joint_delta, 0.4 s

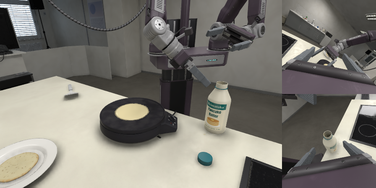R joints 17 32 112 55 58 42, 432 -113 1093, 13 69 -71, 98 -17 0, 110. L joints 6 23 147 108 83 33, 392 -25 1228, 43 -90 -7, -82 -42 40, 110. Torso joints 772. Camera 1009 -428 1301, -91 11 -40, 14 99 -4

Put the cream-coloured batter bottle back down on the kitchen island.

R504495493490511510500 L500499500501499500500
